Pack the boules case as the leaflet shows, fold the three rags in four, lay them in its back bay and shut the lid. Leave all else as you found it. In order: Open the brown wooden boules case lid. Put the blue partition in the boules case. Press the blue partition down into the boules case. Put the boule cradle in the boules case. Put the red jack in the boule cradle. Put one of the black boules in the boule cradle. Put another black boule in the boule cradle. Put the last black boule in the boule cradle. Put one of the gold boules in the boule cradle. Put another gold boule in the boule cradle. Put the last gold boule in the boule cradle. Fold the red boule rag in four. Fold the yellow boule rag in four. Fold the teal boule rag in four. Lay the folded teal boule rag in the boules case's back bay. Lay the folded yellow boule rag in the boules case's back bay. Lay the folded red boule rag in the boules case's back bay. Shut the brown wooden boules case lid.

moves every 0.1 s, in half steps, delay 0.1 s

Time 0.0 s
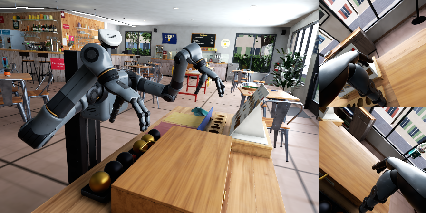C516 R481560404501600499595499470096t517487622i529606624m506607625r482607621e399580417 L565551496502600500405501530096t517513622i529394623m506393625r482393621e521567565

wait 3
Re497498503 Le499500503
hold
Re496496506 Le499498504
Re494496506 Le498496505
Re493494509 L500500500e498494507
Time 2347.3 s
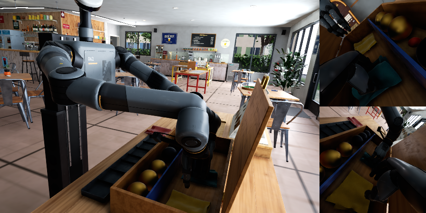C516 R531594385502600500543499590040t517518623i526575624m506575624r485575621e442532389 L547622434500600498533502594031t516478623i526430624m506430624r486433621e501543515

Lt501508500i501492500m500492500r500495500
Lt501507500i501492500m500493500r500495500
Lt501508500i501492500m500492500r499494500
Li501493500
L499506503t500508500i501493500m500493501r499494500
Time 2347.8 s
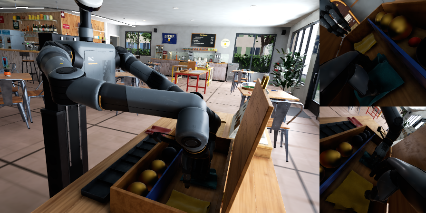C516 R531594385502600500543499590040t517518623i526575624m506575624r485575621e442532389 L547622434500600498533502594050t517487623i527420624m506420624r485425621e501543515

hold
Lt500507500i501493500m500493501r499494500
Lm500494500
Lt500506499i501494500m500492500r500495500
Lm500493500
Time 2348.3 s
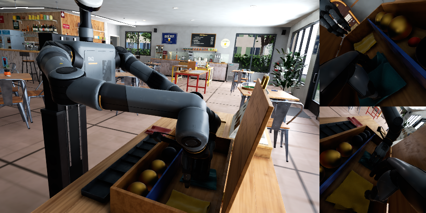C516 R531594385502600500543499590040t517518623i526575624m506575624r485575621e442532389 L547622434500600498533502594065t517494623i527412624m506414624r484417621e501543515

Lt500507499i501495500m500491500r499495500
hold
Lt500507500i501494500m500491501r499494500
Lt500506501
hold
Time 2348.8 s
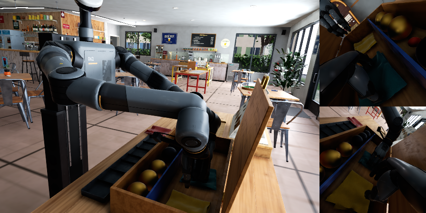C516 R531594385502600500543499590040t517518623i526575624m506575624r485575621e442532389 L547622434500600498533502594077t517499623i528405624m506406624r484410621e501543515

Li500499500
Lt500497500i500503500m500500501r500503500
Lt500489500i499507501m500503500
Lt501483500i499510501m500506500
Lt501485500i499509501r500502500
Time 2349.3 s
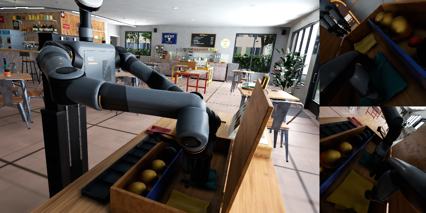C516 R531594385502600500543499590040t517518623i526575624m506575624r485575621e442532389 L547622434500600498533502594070t517494624i528408625m506406624r484411621e501543515

Lt501491500m500506500r500504500
Lt500496499i500505499m500505500r501506500
Lt500500499m500505500r501506500
Lm500505500r501506500
Li500503500m500505500r500505500
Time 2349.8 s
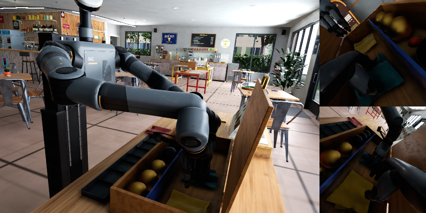C516 R531594385502600500543499590040t517518623i526575624m506575624r485575621e442532389 L547622434500600498533502594053t517485623i527416624m506414624r484417621e501543515

Lr500504500
Lr500503500
hold
hold
Lt500504501i500498501m500498501r500496500
Lt500511501i501492501m500492501r499488500
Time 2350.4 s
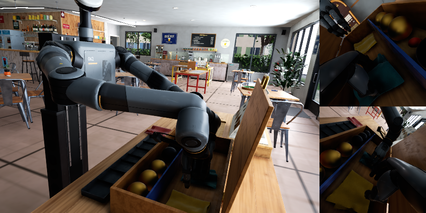C516 R531594385502600500543499590040t517518623i526575624m506575624r485575621e442532389 L547622434500600498533502594052t517486623i527417625m506417624r485422621e501543515

Lt500516500i501488500m500488500r499483500
Lt500514499i501489499m500488499r499487500
Lt500511499i501492499m500491500
Lt500507499i501494499m500493500
Lt500507499
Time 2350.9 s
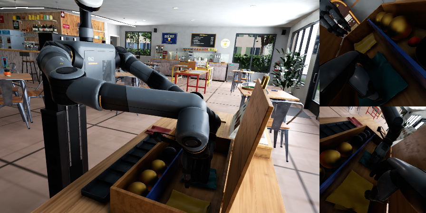C516 R531594385502600500543499590040t517518623i526575624m506575624r485575621e442532389 L547622434500600498533502594079t517501624i528404625m506406624r483405621e501543515

Lt500508499i500496499m500492500r500498500
Lt500509499i500495500m500491500r500496500
Lt500509499m500490500
Li500498500
Lt500505499i500498500m500491500r500497499
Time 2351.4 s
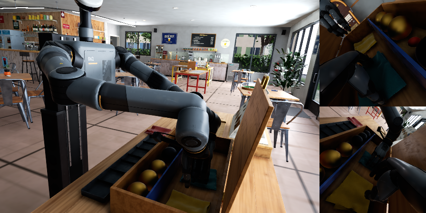C516 R531594385501600500543499590040t517518623i526575624m506575624r485575621e442532389 L547622434500600498533502594096t517511622i529397624m506398624r483401622e501543515

Lt500498501m500493500
Lt500496501i500505501m500502500r500502500
Lt500490503i499510502m500508501r500505500
Lt500484504i499514502m500512501r501507500
Lt500489502i499509501r501506500
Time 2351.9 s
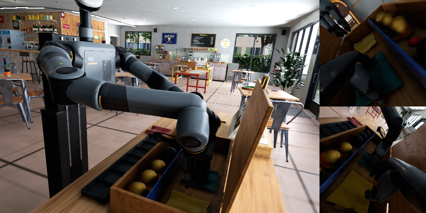C516 R531594385502600500543499590040t517518623i526575624m506575624r485575621e442532389 L547622434500600497533503594085t517503625i528404626m506399624r483405621e501543515

Lt500497500i500505500
R503500503 L502506506t500503499r500503500
Lt500505499r500503500
Lt500504500i500501500m500503500
Lt500504500r500502500
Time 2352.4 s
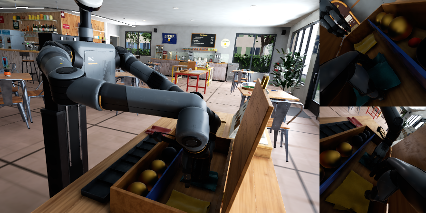C516 R531594385501600500543499590040t517518623i526575624m506575624r485575621e442532389 L547622434500600497533503594081t517502625i528407625m506404624r484410621e501543515

Lm500502500
Lt500502499i500500499
hold
L501502504
R499500498 L501496502m500503500r500501500
